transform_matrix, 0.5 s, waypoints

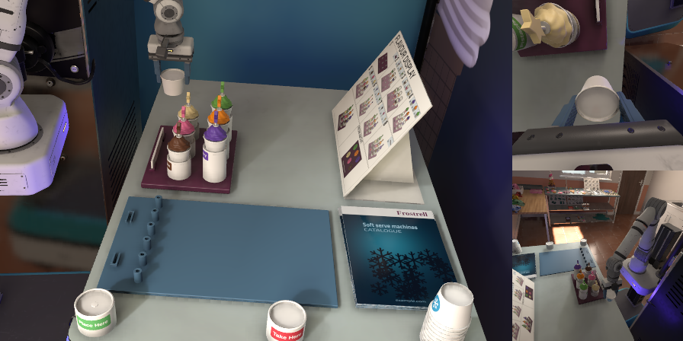R 457 178 130, 3 21 -98, -99 13 0, 64. Camera 496 -1275 853, 11 81 -57, 99 -10 6
matrix: -0.130 -0.991 0.031 0.457 -0.970 0.133 0.205 0.178 -0.207 -0.004 -0.978 0.130; gripper: 0.064

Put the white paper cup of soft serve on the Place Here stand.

matrix: -0.131 -0.991 0.024 0.425 -0.969 0.133 0.210 -0.013 -0.211 0.004 -0.977 0.178; gripper: 0.063
